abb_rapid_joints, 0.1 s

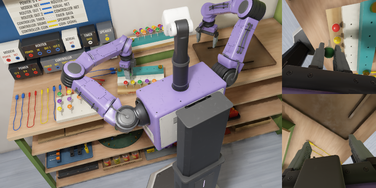R joints 170 34 -13 106 -15 -70 81, 441 -439 171, 0 0 -100, -90 -44 0, 94. L joints 120 30 68 106 86 94 83, 449 71 157, -1 1 -100, 68 -73 -2, 24. Torso joints 706. Base. Camera -591 426 1159, 64 -25 -73, -46 -89 -9
T_ROB_R: MoveAbsJ [169.6,33.6,-13.1,105.8,-15.3,-69.7,81.2], vmax, fine, tool0;
T_ROB_R: g_MoveTo 93.8;
T_ROB_L: MoveAbsJ [120.2,29.5,67.9,105.9,85.7,94.2,83.3], vmax, fine, tool0;
T_ROB_L: g_MoveTo 24.4;
Set_torso [705.5];
Set_base [0.0,0.0,0.0];

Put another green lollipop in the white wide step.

T_ROB_R: MoveAbsJ [169.6,33.6,-13.1,105.7,-15.2,-69.7,81.1], vmax, fine, tool0;
T_ROB_R: g_MoveTo 94.0;
T_ROB_L: MoveAbsJ [117.3,14.3,72.3,93.9,87.8,94.8,87.2], vmax, fine, tool0;
T_ROB_L: g_MoveTo 18.5;
